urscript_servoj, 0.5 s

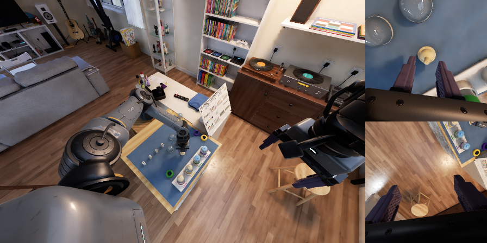R joints 150 -7 -130 86 -44 63 -172, 461 47 1424, 0 0 -100, 0 100 0, 94. L joints 48 61 -96 88 -45 -18 -3, 346 403 839, 0 0 -100, 91 -40 0, 38. Torso joints 773. Base. Camera 191 66 1737, 25 53 -81, 91 -42 0
servoj([2.6190, -0.1192, -2.2633, 1.4946, -0.7656, 1.0933, -3.0100]) # right
rq_move(0) # right
servoj([0.8329, 1.0571, -1.6839, 1.5327, -0.7805, -0.3110, -0.0482]) # left
rq_move(153) # left
set_torso([0.773])
set_base([0.000, 0.000, 0.0000])

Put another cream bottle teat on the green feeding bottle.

servoj([0.8141, 1.0282, -1.6876, 1.4870, -0.7556, -0.3034, -0.0631]) # left
set_base([0.000, 0.000, -0.0001])
